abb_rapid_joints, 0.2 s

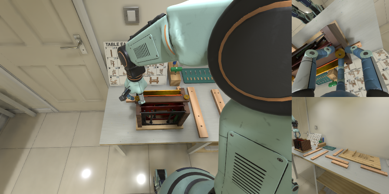R joints -36 19 107 -4 50 6, 366 270 230, -1 0 -100, 84 54 -1, 30, tips 0 -26 147, 19 11 147, -18 13 147. Torso joints 302. Base. Camera 40 213 742, 54 3 -84, 5 -100 0
MoveAbsJ [-36.2,18.8,107.3,-4.3,49.9,6.3], vmax, fine, tool0;
g_MoveTo 30.5;
Set_thumb [0.0,-25.5,146.8];
Set_index [19.1,10.6,146.7];
Set_middle [-17.9,13.3,146.5];
Set_torso [302.4];
Set_base [0.0,0.0,0.0];

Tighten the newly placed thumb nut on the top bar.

g_MoveTo 33.7;
Set_thumb [0.0,-25.9,146.7];
Set_index [21.5,12.3,146.6];
Set_middle [-20.2,13.0,146.5];
Set_base [0.0,-0.1,0.0];
